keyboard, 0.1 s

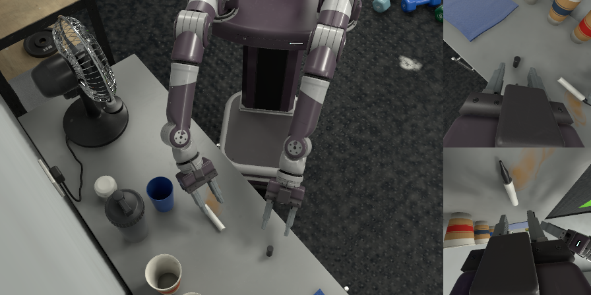R -50 1207 540, 39 76 -52, 80 0 60, 42. L 122 1210 472, -24 62 -74, -95 0 32, 50. Camera 1286, -2 86 51, 100 2 0

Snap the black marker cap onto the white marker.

L> r1
